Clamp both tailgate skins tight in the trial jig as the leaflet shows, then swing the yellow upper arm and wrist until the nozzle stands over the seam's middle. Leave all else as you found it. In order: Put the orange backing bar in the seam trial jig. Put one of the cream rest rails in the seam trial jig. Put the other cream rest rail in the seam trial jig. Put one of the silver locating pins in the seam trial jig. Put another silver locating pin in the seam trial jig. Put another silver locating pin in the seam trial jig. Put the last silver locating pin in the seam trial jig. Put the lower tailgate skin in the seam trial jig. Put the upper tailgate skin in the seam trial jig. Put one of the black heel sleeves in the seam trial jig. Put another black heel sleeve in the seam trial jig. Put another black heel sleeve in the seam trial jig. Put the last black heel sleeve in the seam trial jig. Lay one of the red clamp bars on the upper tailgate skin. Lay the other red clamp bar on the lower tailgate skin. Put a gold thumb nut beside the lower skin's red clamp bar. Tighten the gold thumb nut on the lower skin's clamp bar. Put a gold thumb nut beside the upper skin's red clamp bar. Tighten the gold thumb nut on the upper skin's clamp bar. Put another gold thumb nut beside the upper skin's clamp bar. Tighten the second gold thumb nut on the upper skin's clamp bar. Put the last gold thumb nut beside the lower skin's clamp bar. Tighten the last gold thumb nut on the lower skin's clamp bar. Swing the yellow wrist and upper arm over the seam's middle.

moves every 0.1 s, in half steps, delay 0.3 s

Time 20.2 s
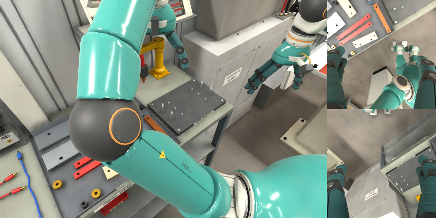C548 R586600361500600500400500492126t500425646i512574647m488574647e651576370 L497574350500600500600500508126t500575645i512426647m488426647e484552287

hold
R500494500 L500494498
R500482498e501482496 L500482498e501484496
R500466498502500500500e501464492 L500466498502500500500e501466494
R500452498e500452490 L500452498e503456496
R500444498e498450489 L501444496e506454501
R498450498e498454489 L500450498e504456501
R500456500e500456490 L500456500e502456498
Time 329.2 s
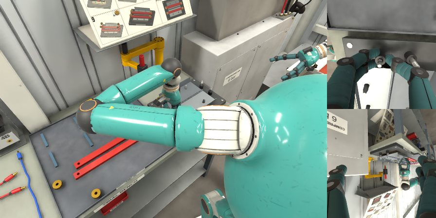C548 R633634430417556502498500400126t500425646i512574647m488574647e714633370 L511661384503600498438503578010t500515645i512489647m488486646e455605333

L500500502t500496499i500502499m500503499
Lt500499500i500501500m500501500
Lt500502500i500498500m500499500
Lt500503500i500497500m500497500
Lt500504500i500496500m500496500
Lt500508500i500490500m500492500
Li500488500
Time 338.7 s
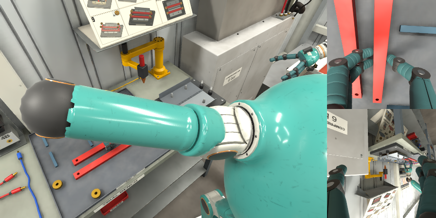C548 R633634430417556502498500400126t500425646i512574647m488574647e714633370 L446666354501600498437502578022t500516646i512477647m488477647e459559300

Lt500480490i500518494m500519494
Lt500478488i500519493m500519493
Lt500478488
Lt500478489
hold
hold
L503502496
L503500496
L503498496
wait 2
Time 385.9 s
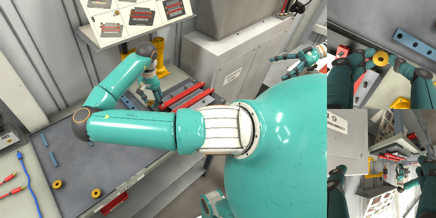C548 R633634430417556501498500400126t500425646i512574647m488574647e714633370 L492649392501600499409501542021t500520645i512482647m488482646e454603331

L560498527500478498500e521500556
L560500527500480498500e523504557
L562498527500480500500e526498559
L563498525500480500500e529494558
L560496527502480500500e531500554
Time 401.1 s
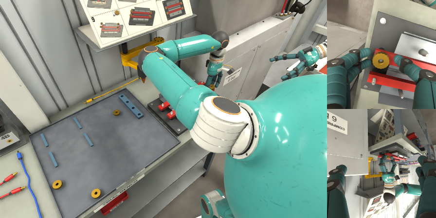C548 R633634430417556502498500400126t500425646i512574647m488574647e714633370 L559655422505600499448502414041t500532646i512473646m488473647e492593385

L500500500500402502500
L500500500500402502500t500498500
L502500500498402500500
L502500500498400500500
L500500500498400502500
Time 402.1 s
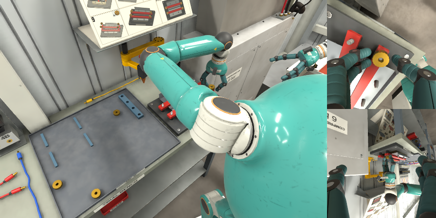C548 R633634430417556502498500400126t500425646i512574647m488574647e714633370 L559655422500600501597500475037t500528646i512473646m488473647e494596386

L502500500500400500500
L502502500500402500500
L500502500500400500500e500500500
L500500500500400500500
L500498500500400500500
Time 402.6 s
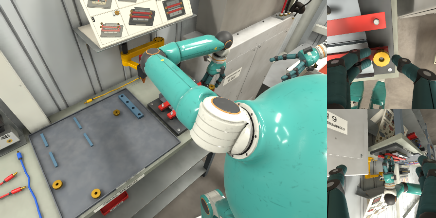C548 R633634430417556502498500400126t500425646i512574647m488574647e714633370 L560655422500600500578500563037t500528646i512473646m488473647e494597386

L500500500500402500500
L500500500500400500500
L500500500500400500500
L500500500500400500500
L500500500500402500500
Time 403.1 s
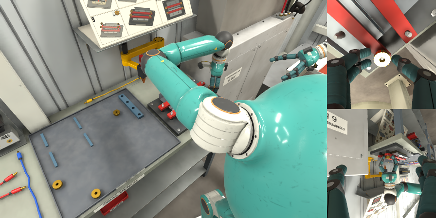C548 R633634430417556502498500400126t500425646i512574647m488574647e714633370 L560655422500600500495500600037t500528646i512473646m488473647e494599386

L500500498500402500500
L500500498500402500500
L502500500500400500500
L500500500500404500500
L500500500500422500500
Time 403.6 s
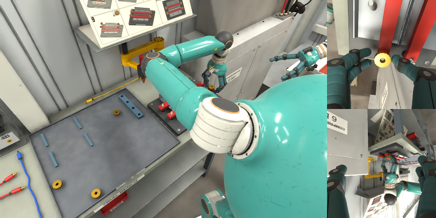C548 R633634430417556502498500400126t500425646i512574647m488574647e714633370 L560654422500600500411500546037t500528646i512473646m488473647e495601386

L500500500500444500500
L500500500500470500500
L500500500500490500500
hold
hold
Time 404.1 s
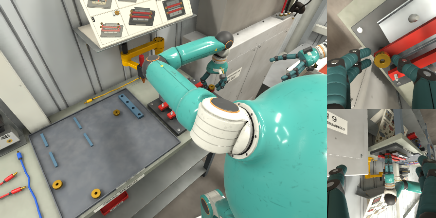C548 R633634430417556502498500400126t500425646i512574647m488574647e714633370 L560654423500600500401500485037t500528646i512473646m488473647e495603386

L499498504t500495500i500504500m500505500
L497494506
Lt500495500i500504500m500505500
Lt500495500i500504500m500505500
Lt500499500i500504500m500505500
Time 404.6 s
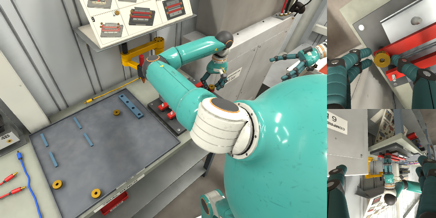C548 R633634430417556502498500400126t500425646i512574647m488574647e714633370 L559654423500600500401500485030t500524646i512476646m488477647e495603386

Li500504500m500505500
Li500504500m500505500
Li500504501m500501500
L500500500500504500500i500504501
L500500500500522500500t500495499i500501500m500503499
L500500500500544500500t500489496i500505497m500508497
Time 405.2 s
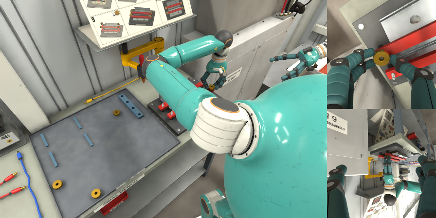C548 R633634430417556502498500400126t500425646i512574647m488574647e714633370 L559654423500600500401500485024t500523646i512481646m488482647e495602386

L500500500500570500500t500486495i500508496m500510496
L500500500500590500500t500488496
L500500500500598500500t500488496i500509497m500510497
L500500500500600500500
L498500500500600500500
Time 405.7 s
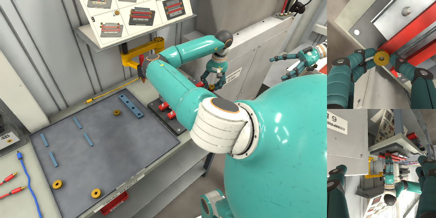C548 R633634430417556502498500400126t500425646i512574647m488574647e714633370 L559654423500600500403500526021t500521645i512482646m488483646e495601386

L498500500500602500500
L498500500500602500500
L498500502500602500500
L498500502500600502500i500510497
L498500502502600500500t500486495i500511496m500512496
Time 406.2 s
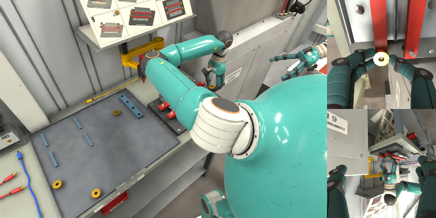C548 R633634430417556502498500400126t500425646i512574647m488574647e714633370 L560654423500600500474500597021t500521645i512482646m488483646e494599386

L498500502500602500500t500485494i500512495m500513495
L498500502500602500500t500484494i500513495m500514495
L498500502502602500500
L498500502502602500500
L500500502500600500500
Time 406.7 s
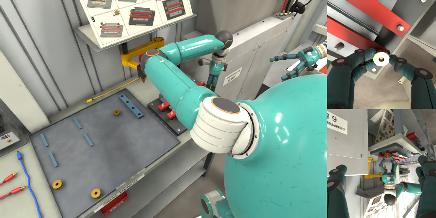C548 R633634430417556502498500400126t500425646i512574647m488574647e714633370 L560654423500600500556500583021t500521645i512482646m488483646e494597386

L499500504500602500500
L499500504500600500500
L499500504500600500500
L499500504500602500500
L499500504502600498500e498488500
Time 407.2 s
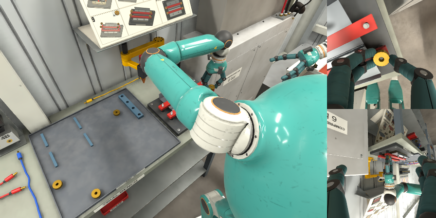C548 R633634430417556502498500400126t500425646i512574647m488574647e714633370 L559654422500600500600500502021t500521645i512482646m488484646e494596386

L499500504502600498500
L501500504500602500500
L501500504500602500500
L501500504500600498500
L502500502500600498500
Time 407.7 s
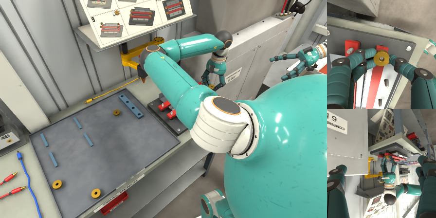C548 R633634430417556502498500400126t500425646i512574647m488574647e714633370 L559654423500600499551500414021t500521645i512483646m488484646e494594386

L502500502500602500500
L502502502500602500500
L502502502500598500500
L502502502500580500500
L500502502500558500500
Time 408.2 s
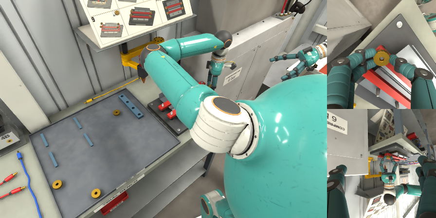C548 R633634430417556502498500400126t500425646i512574647m488574647e714633370 L559654423500600499469499405020t500521645i512483646m488484646e494593386

L500502500500532498500
hold
hold
Lt500488496i500509497m500509497
Lt500496499i500503499m500503499
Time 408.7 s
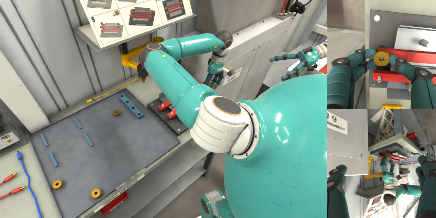C548 R633634430417556502498500400126t500425646i512574647m488574647e714633370 L559654423500600499424500435020t500521645i512483646m488484646e494593386

Lt500501500i500499500m500499500
Lt500502500i500498500m500498500
Lt500503500i500497500m500497500
Lt500504500i500496500m500496500
Lt500506500i500493500m500491500
Lt500503500
Lt500501500m500495500
Lm500498500
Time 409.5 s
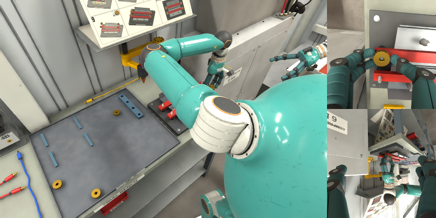C548 R633634430417556502498500400126t500425646i512574647m488574647e714633370 L559655423500600499424500435029t500526646i512479646m488480646e494593386

L500500500500496500500
L500498500500480500500
L500498500500458500500
L500498500500430502500
L498500500500410502500
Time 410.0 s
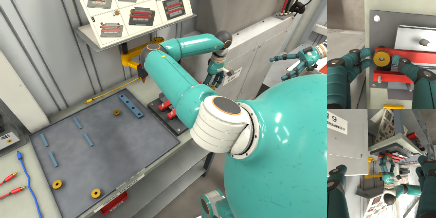C548 R633634430417556502498500400126t500425646i512574647m488574647e714633370 L559654423500600499426500433037t500528646i512474646m488474647e494593386

L500500500500400500500
L500500498500400500500
L500498498500398500500
L502498500500398500500
L500500500500400500500e500496500
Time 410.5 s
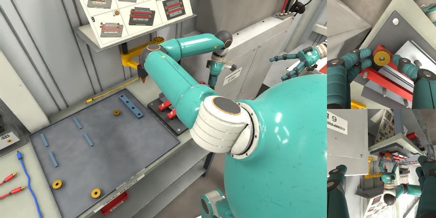C548 R633634430417556502498500400126t500425646i512574647m488574647e714633370 L559654423500600499501499400037t500528646i512474646m488474647e494594386

L500500500500400500500
L500500500500398500500
L502500500500398500500
L502498500500400502500
L500498500500400502500
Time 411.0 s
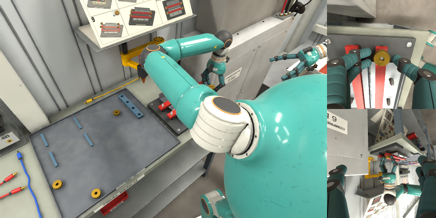C548 R633634430417556502498500400126t500425646i512574647m488574647e714633370 L559654423501600500576499435037t500528646i512474646m488474647e494594386

L498500500500398500500
L500500500500402500500
L500500500500400500500
L500500498500400500500
L500500498500398500500
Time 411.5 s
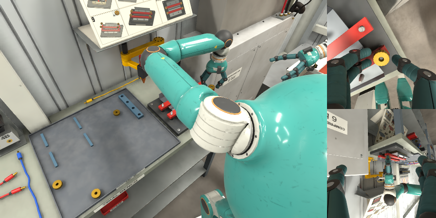C548 R633634430417556502498500400126t500425646i512574647m488574647e714633370 L559654423500600500597500525037t500528646i512474646m488474647e494595386

L500498500500400500500
L500500500500400500500
L502500500500398500500
L502500502500400500500
L500500502500400500500
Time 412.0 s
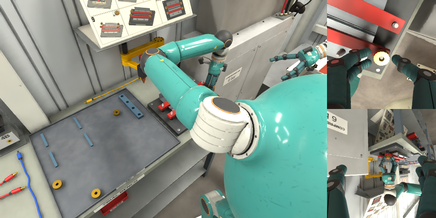C548 R633634430417556502498500400126t500425646i512574647m488574647e714633370 L559653423501600500537500593037t500528646i512474646m488474647e494597386

L500502500500400500500
L500502498500400500500
L500500498500400500500
L500500500500398500500e500502500
L500500500500398500500
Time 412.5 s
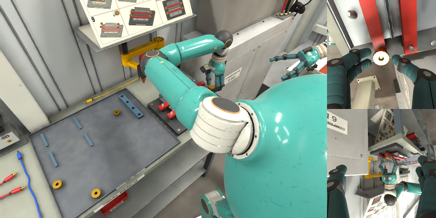C548 R633634430417556502498500400126t500425646i512574647m488574647e714633370 L560654423500600501445500584037t500528646i512474646m488474647e494600386

L498498500500404500500
L500498500500422500500
L500500500500442500500
L500500500500468500500
hold
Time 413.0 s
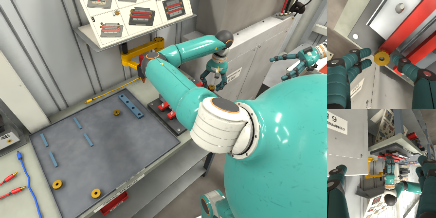C548 R633634430417556502498500400126t500425646i512574647m488574647e714633370 L559653423500600501400500507037t500528646i512474646m488474647e495601386

hold
L502502498t500495500i500503500m500504500
L502504498i500504500m500505500
L500504500t500495500i500504500
Li500504500m500505500
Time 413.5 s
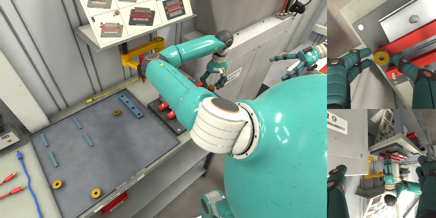C548 R633634430417556502498500400126t500425646i512574647m488574647e714633370 L559653423499600501401500487037t500528646i512474646m488474647e495601386

Lt500500499i500504500m500505500
Li500504500m500505500
Li500504500m500505500
Li500504500m500505500
L500500500500504500500t500501501i500504501m500499500
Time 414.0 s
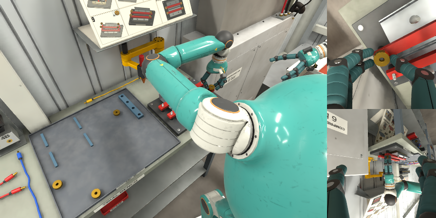C548 R633634430417556502498500400126t500425646i512574647m488574647e714633370 L560654423499600501401500487027t500524645i512479646m488481647e495602386

L500500500500522500500i500504500
L500500500500544500500i500505500m500499499
L500500500500568500500t500497499i500503499m500504499
L498500500500590500500t500491497i500506498m500508498
L498500500500598500500t500489497i500507497m500509498
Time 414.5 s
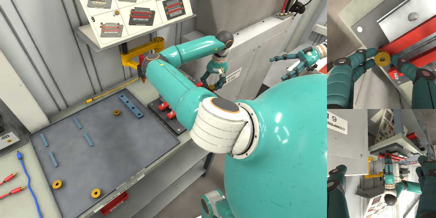C548 R633634430417556502498500400126t500425646i512574647m488574647e714633370 L560654423500600501400500504026t500526646i512484647m488482647e495601386

L498500502500600500500t500489496i500509496m500509497
L498500502500602500500
L498500502500602500500i500510496m500509497
L500500502500600500500t500488497i500511496m500510497
L500500502500600500500t500487496i500513495m500512496
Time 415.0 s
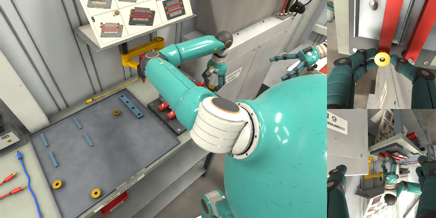C548 R633634430417556502498500400126t500425646i512574647m488574647e714633370 L560654423501600500450500586021t500523645i512484646m488485646e494599386

L502500502502600500500t500485495i500514495m500513495
L502500502502602500500
L502500502500600500500
L502500502500600500500
L502500502500602500500
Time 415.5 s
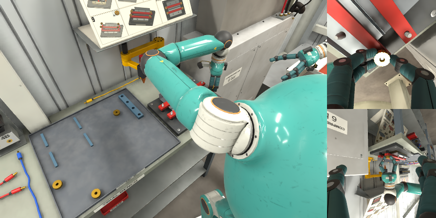C548 R633634430417556502498500400126t500425646i512574647m488574647e714633370 L559654422500600500532500595021t500522645i512484646m488485646e494597386

L502500502500602500500
L502500502500600498500
L502500502500600498500
L504500501500602498500
L504500501500602500500
